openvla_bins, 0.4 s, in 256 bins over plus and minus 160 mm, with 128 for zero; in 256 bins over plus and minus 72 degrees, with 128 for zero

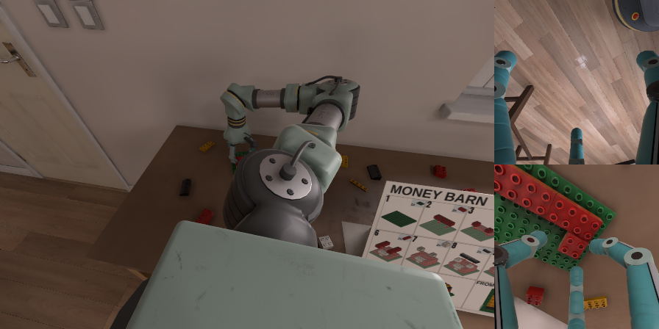R -36 -36 784, -1 68 74, -98 12 -12, 51, tips 0 -47 147, 23 13 147, -23 13 147. L -156 703 -221, 0 68 73, 21 -72 66, 142, tips 0 82 147, 71 -41 147, -71 -41 147. Base. Head -78 47. Camera 1364, 0 -68 -73

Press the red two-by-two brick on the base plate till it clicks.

129 128 128 128 128 128 92 128 128 128 128 128 128 128 128 128 128 128 128 128 128 128 255 128 128 128 128 128 128 128 128 128 128 128 128 128 128
